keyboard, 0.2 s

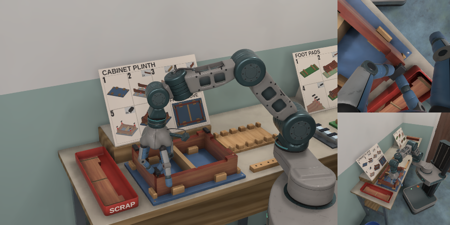R -45 785 1193, -2 100 -3, -90 -4 -43, 10, tips 0 -11 157, 97 0 156, 0 17 157, -98 0 156. Base. Camera 885, 0 44 90, 100 1 0

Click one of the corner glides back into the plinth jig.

> d1 f4 x10
